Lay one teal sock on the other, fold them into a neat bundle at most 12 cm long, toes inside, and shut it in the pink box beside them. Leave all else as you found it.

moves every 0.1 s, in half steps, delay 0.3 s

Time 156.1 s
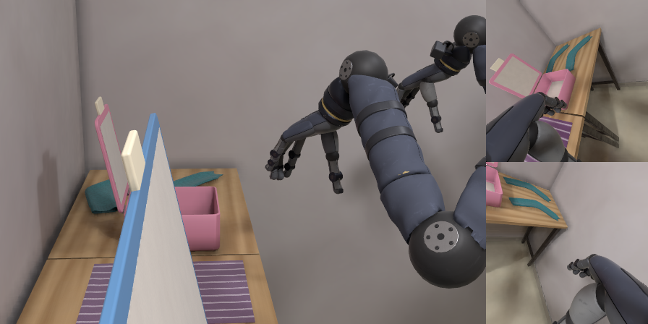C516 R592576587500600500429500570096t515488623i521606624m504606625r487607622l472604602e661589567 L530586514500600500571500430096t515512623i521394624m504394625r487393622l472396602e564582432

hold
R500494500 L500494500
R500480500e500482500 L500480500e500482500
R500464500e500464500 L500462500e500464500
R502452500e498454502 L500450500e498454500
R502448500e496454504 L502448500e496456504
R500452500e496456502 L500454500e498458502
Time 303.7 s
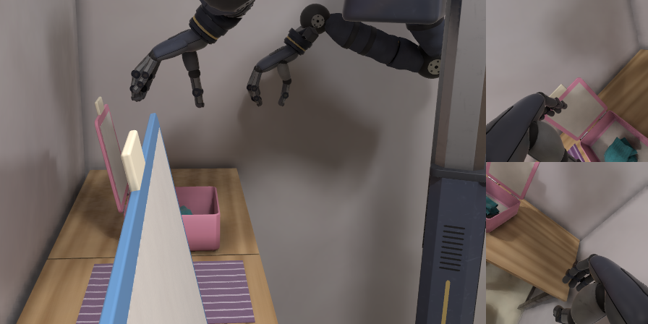C516 R517575638501600501400501500038t515520624i521573625m504573625r488574621l472576609e617550647 L466556545491600501598509484096t515510624i521397625m504396625r487395621l472401605e495501459

L494496499t500488500i500509500m500510500r500511500l500510504
L488492501502502504500t500486500i500512500m500512500r500513500l500512504
R500500500 L480488502501502506500t500487500i500512500m500512500r500513500l500512502
L476488502501500508500t500487500i500512500m500512500r500513500l499510500
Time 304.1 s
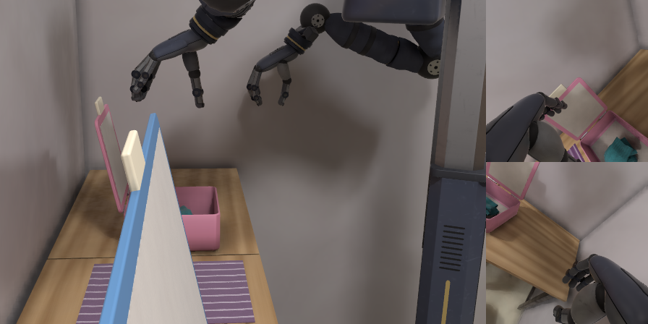C516 R517575638501600501400501500038t515520624i521573625m504573625r488574621l472576609e617550647 L466556545491600501598509484096t515509624i521397625m504396625r487396621l473401605e495501459

L472488501501500508500t500487500i500512500m500512500r500513500
L470488503501502508500t500487500i500512500m500512500r500512500l499502499
L468488503501502510500t500491500i500511500m500512500r500506500l500504500
L464490502503502510500t500497500i500502500m500501500r500504500l500501500
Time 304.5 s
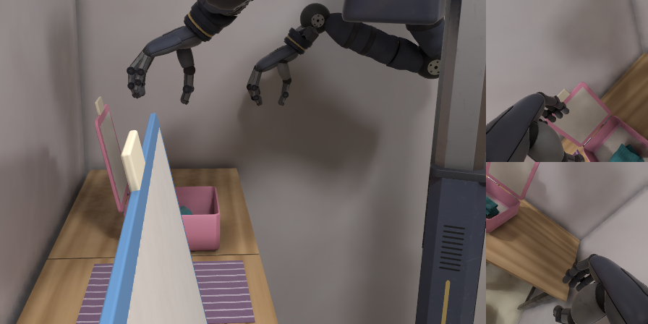C516 R517575638501600501400501500038t515520624i521573625m504573625r488574621l472576609e617550647 L462554545488599502598513484067t515493624i521412625m504411625r487412621l473418610e495500459

L460494502503502510500t500502500i500501500m500501500r500501500
L458498502501500510500t500501500i500501500m500501500r500503500l500501500
L457500504501500510500t500496500i500505500m500504500r500503500
L455500504503500510500t500497500i500503500m500504500
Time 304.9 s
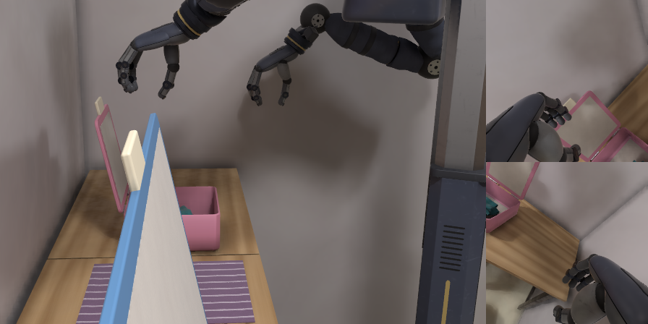C516 R517575638501600501400501500038t515520624i521573625m504573625r488574621l472576609e617550647 L455552546481598504597519482041t515481624i521425625m504424625r487423621l472423609e495499459

L455502504503500508500t500496500i500502500m500501500
L457502504501500508500t500500501m500501500
L462502502501500508500t500500501e491500509
L466502501501500508500t500501500
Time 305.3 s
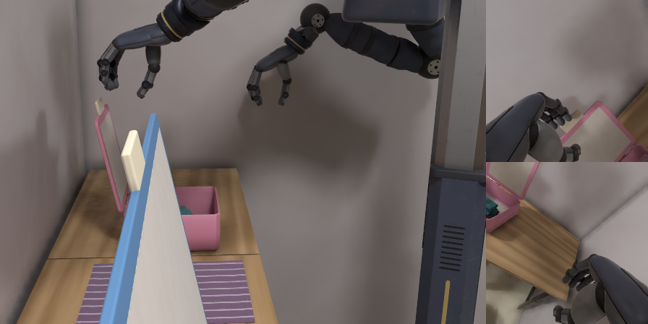C516 R517575638501600501400501500038t515520624i521573625m504573625r488574621l472576609e617550647 L445552547474596505595527482038t515480624i521427625m504426625r487426621l472424609e494500460

L470504501501500506500i500499500
L476508500502500504500
L482512498
L486516499
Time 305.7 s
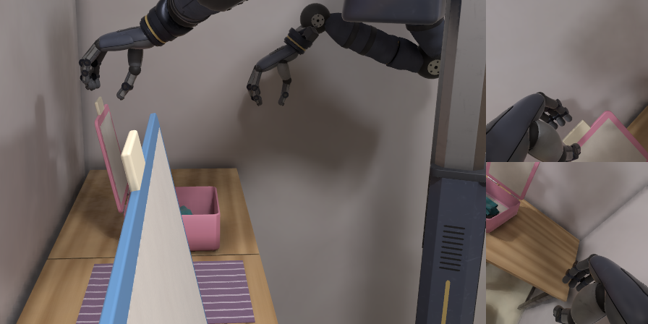C516 R517575638501600501400501500038t515520624i521573625m504573625r488574621l472576609e617550647 L436552547469595506593532483037t515479625i521428625m504427625r487427621l472424609e492501462

L492512499
L496504500
hold
hold
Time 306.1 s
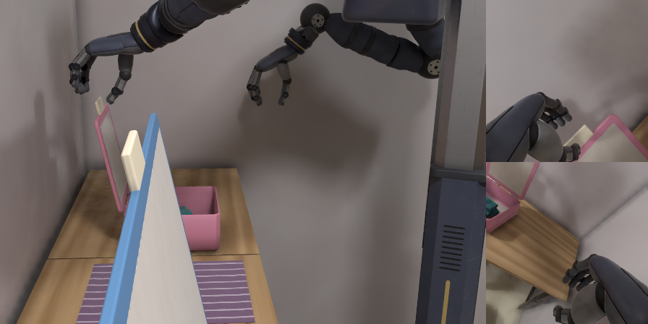C516 R517575638501600501400501500038t515520624i521573625m504573625r488574621l472576609e617550647 L432555547467594506593534483038t515480624i521427625m504427625r487427621l472424609e492502463

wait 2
L500504500t500495500i500505500m500505500r500505500l500505500
L502508500
L504510500t500495500i500505500m500505500r500505500
L504512500m500501500l500502500
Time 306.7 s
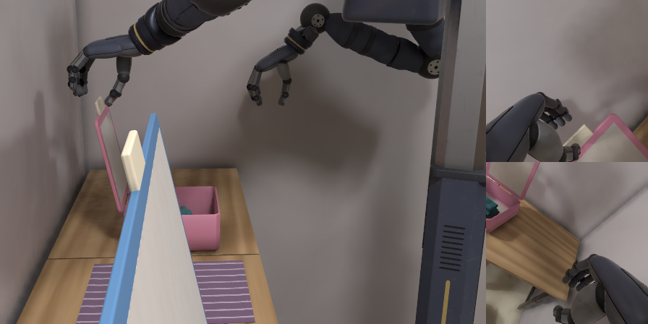C516 R517575638501600501400501500038t515520624i521573625m504573625r488574621l472576609e617550647 L431555547467594507593534483038t515480624i521427625m504427625r487427621l472424609e492502463

L504516502t500493498i500504499m500502499
L504516502t500499500i500502500m500501500
L502514502498498502500i499500500
L502512500i500499501
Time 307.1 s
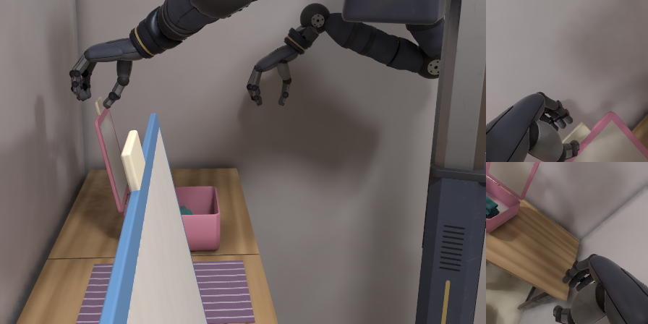C516 R517575638501600501400501500038t515520624i521573625m504573625r488574621l472576609e617550647 L432557547467594507593534483027t515474624i521432625m504432625r487432621l472429609e492503463

L504512500500500500500i500499500
L504510500
hold
hold
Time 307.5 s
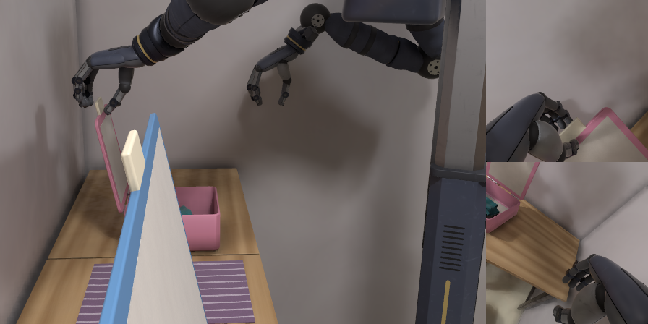C516 R517575638501600501400501500038t515520624i521573625m504573625r488574621l472576609e617550647 L432561548466594505592534483025t515473624i521433625m504433625r487432621l472429609e492505464

hold
L504496500500500502500
L510494501
L514494499502500502500
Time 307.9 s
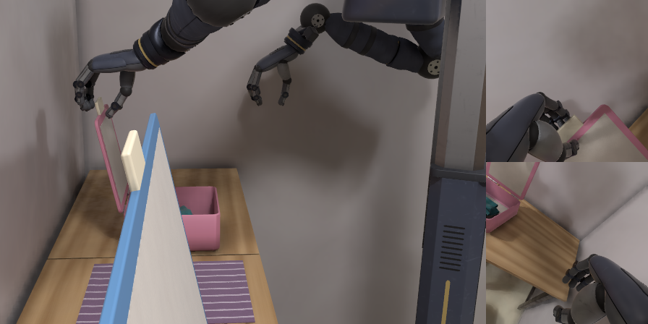C516 R517575638501600501400501500038t515520624i521573625m504573625r488574621l472576609e617550647 L433562548466594506592534483025t515473624i521433625m504433625r487432621l472429609e492506464

L516494500502502504500
L518494500502502504500
L522496502502500504500
L524496502502500504500
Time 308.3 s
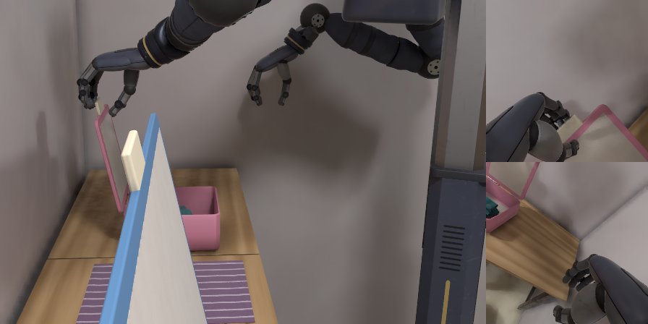C516 R517575638501600501400501500038t515520624i521573625m504573625r488574621l472576609e617550647 L435561548465593506592536483025t515473624i521433625m504433625r487432621l472429609e493505463

L526496503500502504500
L526498501500502504500
L528498501501502506500e504498496
L528498501501502506500
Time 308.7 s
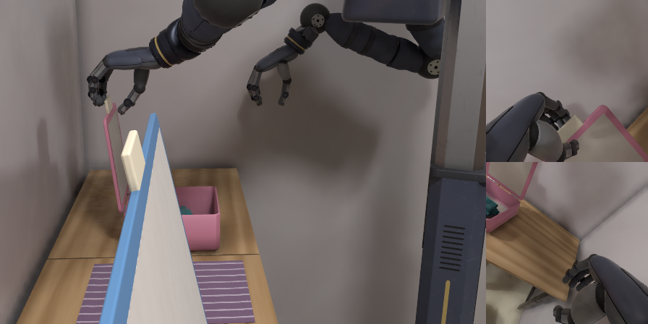C516 R517575638501600501400501500038t515520624i521573625m504573625r488574621l472576609e617550647 L439560548462592508590539483025t515473624i521433625m504433625r487432621l472429609e494506462

L530498503501502506500
L532500503501502506500
L532502503501502506500
L532504503501504506500
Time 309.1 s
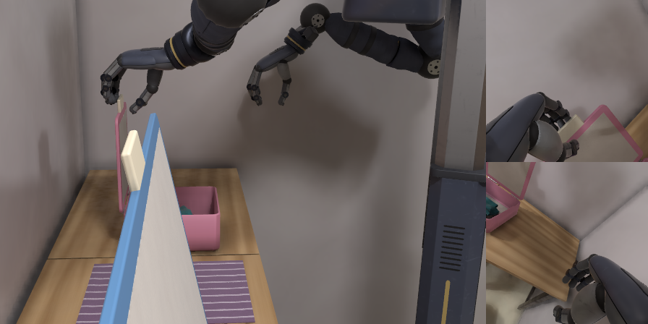C516 R517575638501600501400501500038t515520624i521573625m504573625r488574621l472576609e617550647 L445559548458590509588543482025t515473624i521433625m504433625r487432621l472429609e496506461

L534504503501504506500
L532506503501502506500
L532508503501502506500
L532510503501502506500
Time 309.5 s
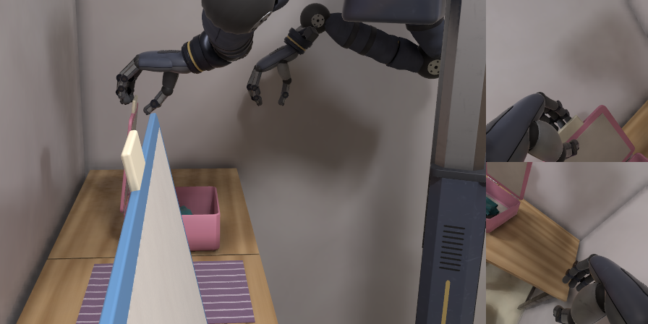C516 R517575638501600501400501500038t515520624i521573625m504573625r488574621l472576609e617550647 L452560549454588511586547480025t515473624i521433625m504433625r487432621l472429609e498508460

L532510503501502506500
L530512501501502506500
L528512503501504506500
L526512503501504506500
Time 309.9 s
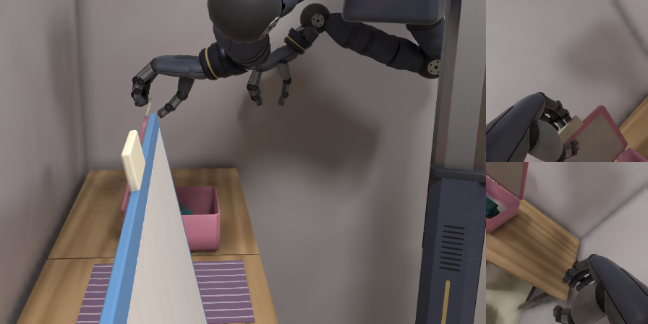C516 R517575638501600501400501500038t515520624i521573625m504573625r488574621l472576609e617550647 L459561549450586512583551480025t515473624i521433625m504433625r487432621l472429609e500510460

L526512501501502506500
L524512500502502504500e504510504
L522512502502502504500e502508504
L520510502502502504500
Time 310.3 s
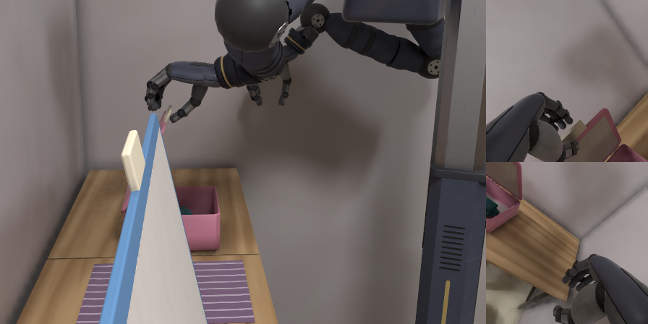C516 R517575638501600501400501500038t515520624i521573625m504573625r488574621l472576609e617550647 L464564550446583514580555478025t515473624i521433625m504433625r487432621l472429609e502513460

L520512502502502504500
L518510502502502504500
L516510500500502504500
L512508499
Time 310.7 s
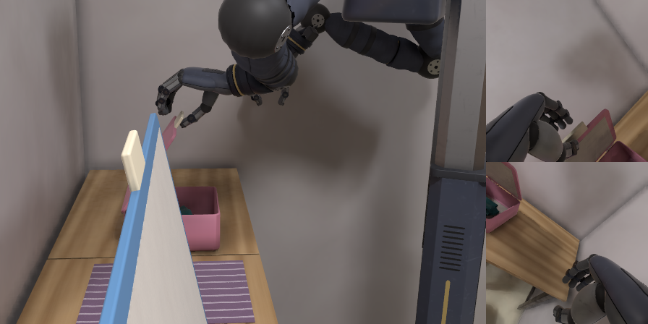C516 R517575638501600501400501500038t515520624i521573625m504573625r488574621l472576609e617550647 L469566550444581516578558478026t515473624i521433625m504433625r487432621l472429609e503515461

L510508501500500502500
hold
L502502500
hold
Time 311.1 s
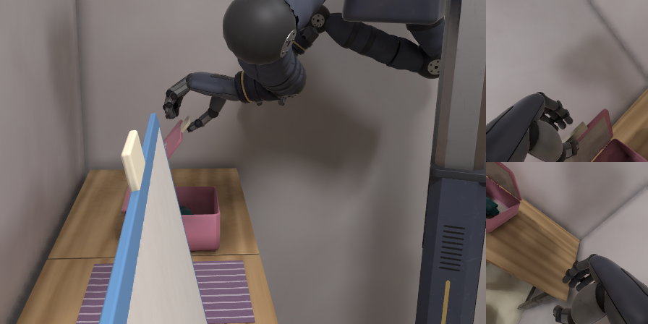C516 R517575638501600501400501500038t515520624i521573625m504573625r488574621l472576609e617550647 L472568550442580517576560477026t515474624i521433625m504433625r487432621l472429609e505517461

hold
L504504500502502502500
L510506501
L514510501
L514510503502502502500
L514512503502502504500
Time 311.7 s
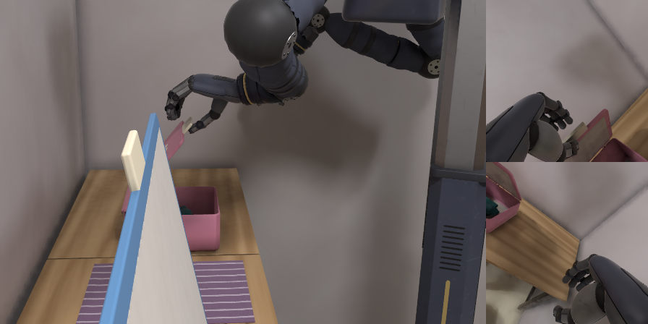C516 R517575638501600501400501500038t515520624i521573625m504573625r488574621l472576609e617550647 L473569550441579518576561477026t515474624i521433625m504433625r487432621l472429609e505518461

L516514502502502504500
L516516502502502504500
L516518502502502504500
L518520502502502504500
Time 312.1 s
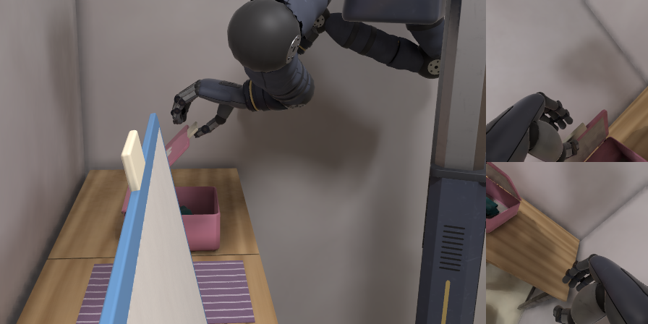C516 R517575638501600501400501500038t515520624i521573625m504573625r488574621l472576609e617550647 L476571551440578519574563477026t515474624i521433625m504433625r487432621l472429609e506520462

L518520500501502506500
L520522500501502506500
L520524502502502504500
L518524502502502504500
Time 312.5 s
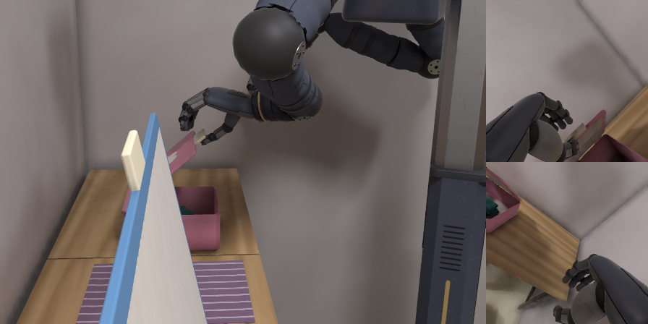C516 R517575638501600501400501500038t515520624i521573625m504573625r488574621l472576609e617550647 L479574551438576521572565477026t515474624i521433625m504433625r487432621l472429609e508523463

L518526502501502506500e503518512
L518528502501502506500
L514528501501502506500
L514528501
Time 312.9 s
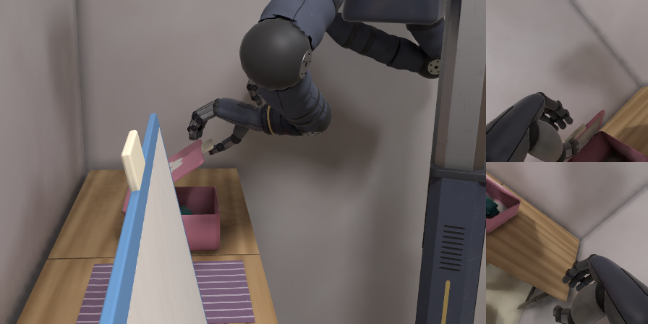C516 R517575638501600501400501500038t515520624i521573625m504573625r488574621l472576609e617550647 L483579552435573523569568476026t515474624i521433625m504433625r487432621l472429609e511527465

L512528501502500504500
L512528501502502504500
L510528499502502504500
L510528501502502504500
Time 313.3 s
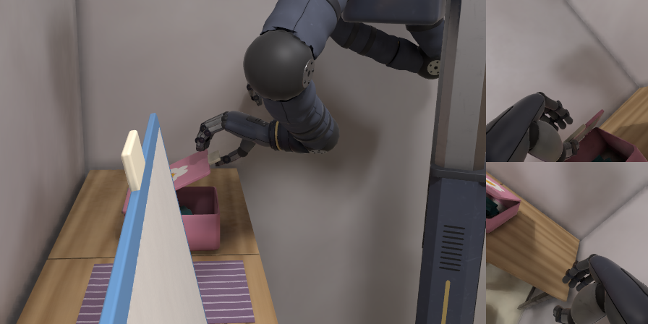C516 R517575638501600501400501500038t515520624i521573625m504573625r488574621l472576609e617550647 L486585552433570524566572476026t515474624i521433625m504433625r487432621l472429609e512531467

L508528501
L508526501502500502500
L506524501
L504522500500500502500
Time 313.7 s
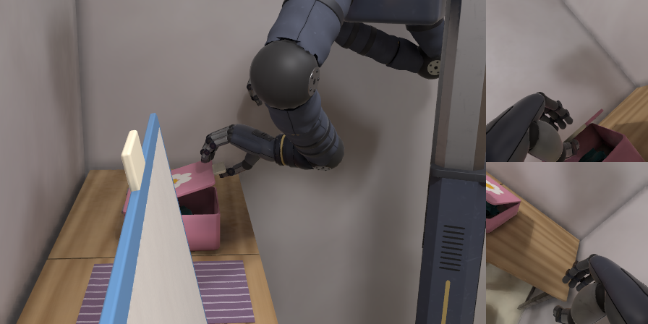C516 R517575638501600501400501500038t515520624i521573625m504573625r488574621l472576609e617550647 L489591552431567526563574477026t515474624i521433625m504433625r487432621l472429609e514534470

L502520500500500502500
L502518500
L502518500
L502516498500500502500
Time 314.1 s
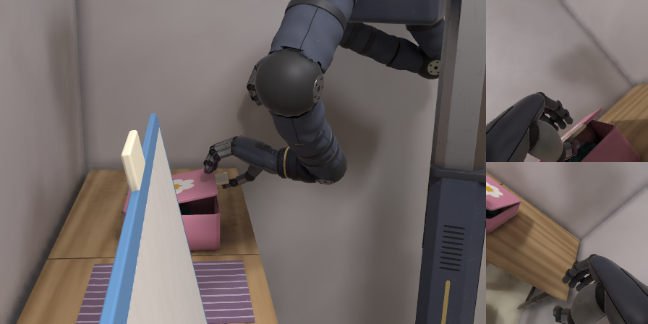C516 R517575638501600501400501500038t515520624i521573625m504573625r488574621l472576609e617550647 L490596552430566527562575477026t515474624i521433625m504433625r487432621l472429609e516537472

L502512500e497506510
hold
L500502500
hold
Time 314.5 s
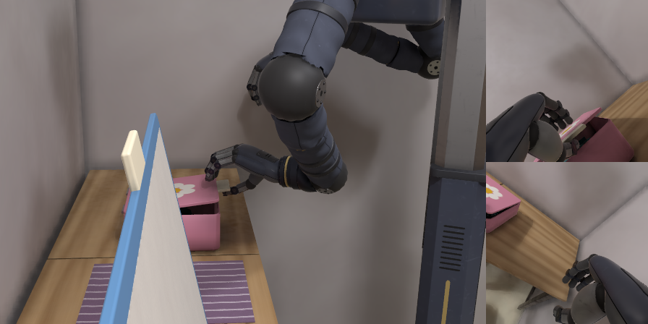C516 R517575638501600501400501500038t515520624i521573625m504573625r488574621l472576609e617550647 L490600552429565527561576477026t515474624i521433625m504433625r487432621l472429609e517539474

hold
L500500500
L500502500
L500504500
L500506500
L500508500
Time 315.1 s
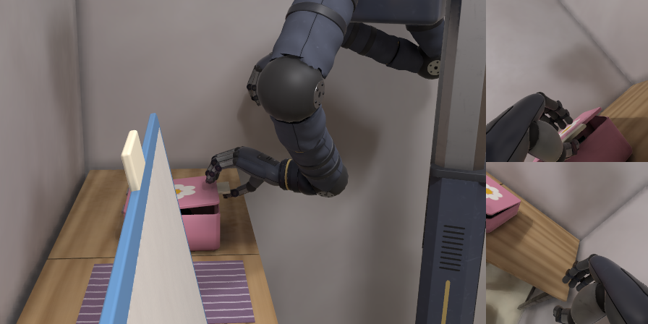C516 R517575638501600501400501500038t515520624i521573625m504573625r488574621l472576609e617550647 L490601552429565527561576477026t515474624i521433625m504433625r487432621l472429609e517540475

L500508500
L500508500
L500510500
L502510500
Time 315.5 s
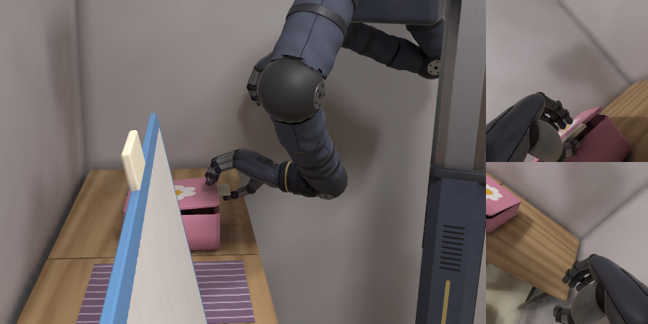C516 R517575638501600501400501500038t515520624i521573625m504573625r488574621l472576609e617550647 L490602552429565527561576477026t515474624i521433625m504433625r487432621l472429609e517540475

L502510500500498500500
L500510498
L500508498
L500506500
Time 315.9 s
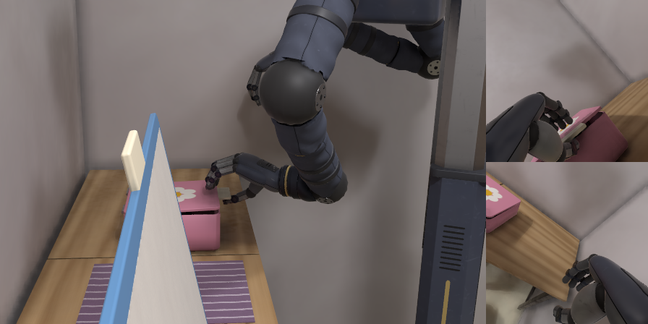C516 R517575638501600501400501500038t515520624i521573625m504573625r488574621l472576609e617550647 L490604552429565527561576477026t515474624i521433625m504433625r487432621l472429609e517541476

L500506500
L500506500
L500504500
hold
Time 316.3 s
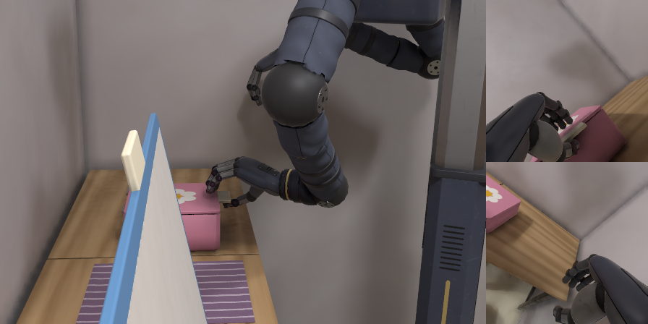C516 R517575638501600501400501500038t515520624i521573625m504573625r488574621l472576609e617550647 L490606552428565526561576478026t515474624i521433625m504433625r487432621l472429609e518542477

hold
Rt500496500i500504500m500505500r500504500l500504500 L508500499t500504500i500496500m500496500r500496500l501497500
Rt500487500i500513500m500513500r500513500l500513500 L517500496t500513500i500488500m500487500r500488500l501488500
Rt500479500i500520500m500519500r500520500l501517499 L525502492t500521500i500480500m500484500r500481500l500480499
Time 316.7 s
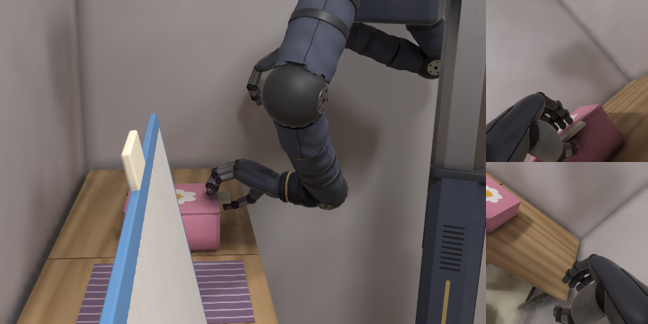C516 R517575638501600501400501500038t515520624i521573625m504573625r488574621l472576609e617550647 L490607552428565526561576478026t515474624i521433625m504433625r487432621l472429609e518542478

Rt501478500i500525500m500522500r500521501l500519496 L527502491498500498500t500526500i500475500m500479501r500476500l500477496
Rt500480499m500522500r500521500l500514494 L529500491t500525499i500474499m500473500r500476501l500479493
Rt500486498l500510495 L529500489498500498500t500519499i500481499m500477500r500483500l500486494
Ri500504499r500508499l500507496 L530500483498502496500t500511498r500491500l500492496
